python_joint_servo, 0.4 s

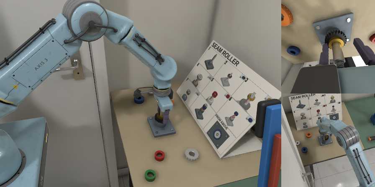R joints -15 51 -2 87 -11 49 0, 628 143 75, 0 0 -100, 0 -100 0, 60. Torso joints 542. Base. Camera 384 -504 668, 20 78 -60, 97 -24 0
arm.servo_j([-0.269, 0.887, -0.035, 1.514, -0.189, 0.863, -0.005])
arm.gripper.move(0.060)
torso.move(0.542)
base.move(0.000, 0.000, 0.000)

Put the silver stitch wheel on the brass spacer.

arm.servo_j([-0.273, 0.882, -0.036, 1.514, -0.190, 0.868, -0.004])
